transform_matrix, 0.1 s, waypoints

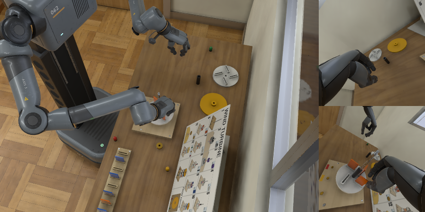R 543 -31 146, 3 11 -99, 14 98 11, 11, tips 17 33 123, 25 61 124, 6 61 124, -13 40 65. L 434 261 156, 3 2 -100, -88 -47 -3, 14, tips 17 -32 123, 25 -62 124, 6 -63 124, -13 -40 67. Base. Camera 904 -566 1337, -29 40 -87, 84 55 -2
right matrix: -0.989 0.144 0.028 0.543 0.146 0.983 0.110 -0.031 -0.012 0.112 -0.994 0.146; gripper: 0.011; thumb: 0.017 0.033 0.123; index: 0.025 0.061 0.124; middle: 0.006 0.061 0.124; ring: -0.013 0.040 0.065
left matrix: 0.467 -0.884 0.026 0.434 -0.884 -0.466 0.016 0.261 -0.002 -0.030 -1.000 0.156; gripper: 0.014; thumb: 0.017 -0.032 0.123; index: 0.025 -0.062 0.124; middle: 0.006 -0.063 0.124; ring: -0.013 -0.040 0.067
base: 0.000 0.000 0.000

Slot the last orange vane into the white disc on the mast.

right matrix: -0.940 0.337 0.049 0.556 0.341 0.935 0.102 -0.070 -0.012 0.112 -0.994 0.156; gripper: 0.012; thumb: 0.017 0.034 0.123; middle: 0.006 0.060 0.124; ring: -0.013 0.041 0.067
left matrix: 0.460 -0.887 0.029 0.434 -0.888 -0.460 0.010 0.260 0.005 -0.030 -1.000 0.156; gripper: 0.015; thumb: 0.017 -0.031 0.124; index: 0.025 -0.062 0.125
base: 0.000 0.000 -0.001
